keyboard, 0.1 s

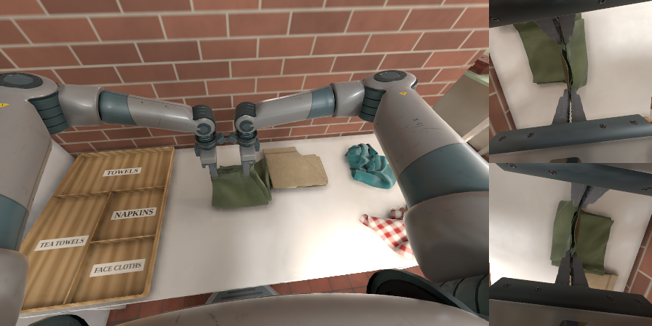R 5 572 430, 0 100 2, -11 -2 99, 5. L -121 575 418, 0 100 2, 12 2 -99, 5. Base. Head -7 51. Camera 1566, 0 78 63, 100 0 0

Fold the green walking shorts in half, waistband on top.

R> a1 f5 w13 k1 x2 L> f5 w14 k1 x1
